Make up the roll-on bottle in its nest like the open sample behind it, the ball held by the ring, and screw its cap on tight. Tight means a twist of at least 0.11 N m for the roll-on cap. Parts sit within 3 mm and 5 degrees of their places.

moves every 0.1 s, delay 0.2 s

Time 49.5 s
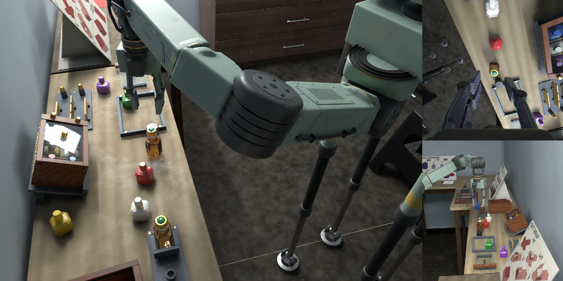C543 R463627417501600499400501507046e515576345

R495510529500485500500e485505521
R496513525500489501500e489503518
R497517521500493501500
R497521515
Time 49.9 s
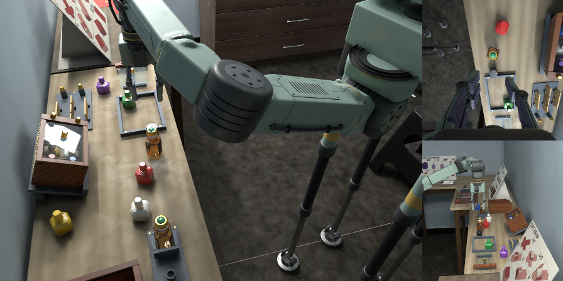C543 R461630431501600500402501482049e507579355

R497524510501499500500
R498524506
R500522503
R501520502
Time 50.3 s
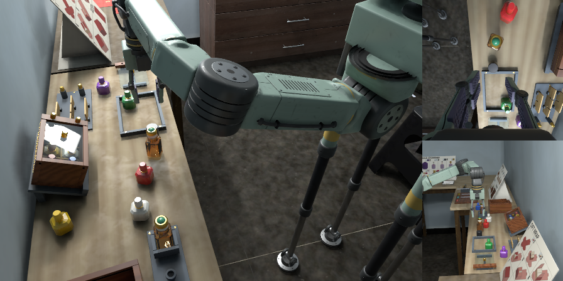C543 R459640438501600500403501475049e503583360

R500519500
R500517499
R500514499
R500511500
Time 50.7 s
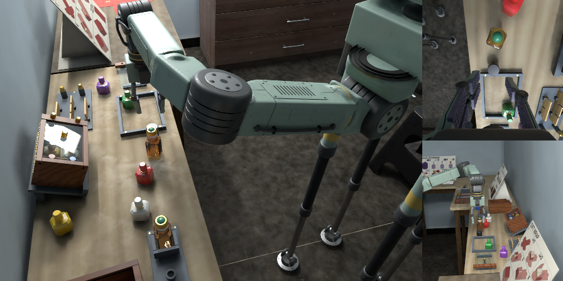C543 R459648439501600500403501475049e502586359

R500508500
R500505500
R500503500
hold
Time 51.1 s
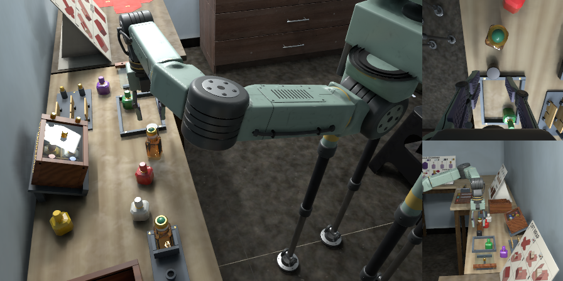C543 R459653439501600500403501475049e502589359

R500501500
hold
hold
R500503499
R500508499
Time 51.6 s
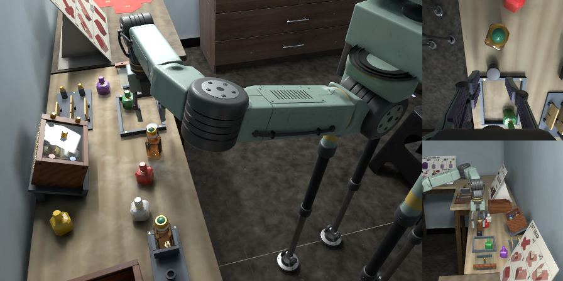C543 R459654439501600501403501475049e502589359

R500514499
R499517500499500500496
R499518500
R500518499
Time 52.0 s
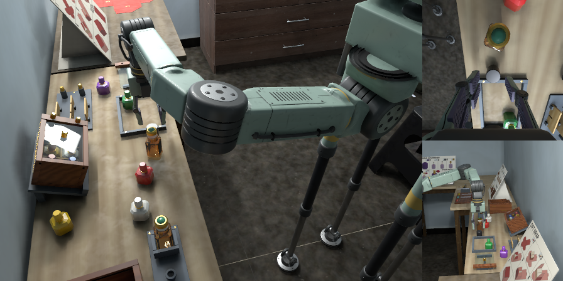C543 R459659438501600500403501475049e501592359

R500515499
R500510500
hold
R500501499
